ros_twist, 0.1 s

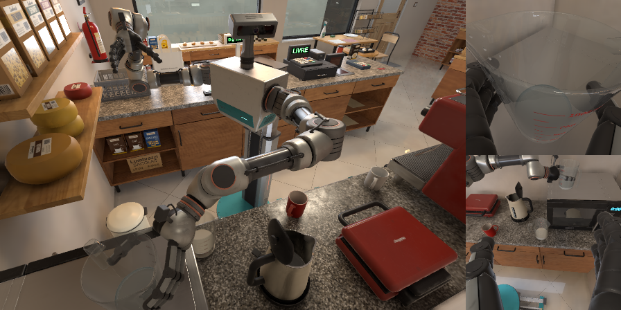R 525 -83 587, 25 87 -42, 96 -27 2, 126, tips 0 -75 145, 23 74 147, 0 74 147, -23 74 147. L 845 472 376, 94 16 -31, 17 -99 0, 109, tips 0 67 145, 23 -62 147, 0 -60 147, -23 -58 147. Base. Camera 841 726 824, -54 -56 -63, -72 69 1

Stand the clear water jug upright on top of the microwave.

right_twist: {linear: {x: 0.000, y: 0.000, z: 0.000}, angular: {x: 0.00, y: 0.00, z: 0.00}}
right_gripper: {position: 0.126}
right_thumb: {thumb_x: 0.000, thumb_y: 0.000, thumb_z: 0.000}
right_index: {index_x: 0.000, index_y: 0.000, index_z: 0.000}
right_middle: {middle_x: 0.000, middle_y: 0.000, middle_z: 0.000}
right_ring: {ring_x: 0.000, ring_y: 0.000, ring_z: 0.000}
left_twist: {linear: {x: -0.007, y: -0.002, z: -0.022}, angular: {x: 0.00, y: 0.00, z: 0.00}}
left_gripper: {position: 0.094}
left_thumb: {thumb_x: 0.000, thumb_y: 0.000, thumb_z: 0.000}
left_index: {index_x: 0.000, index_y: 0.000, index_z: 0.000}
left_middle: {middle_x: 0.000, middle_y: 0.000, middle_z: 0.000}
left_ring: {ring_x: 0.000, ring_y: 0.000, ring_z: 0.000}
cmd_vel: {linear: {x: 0.000, y: 0.000}, angular: {z: 0.00}}
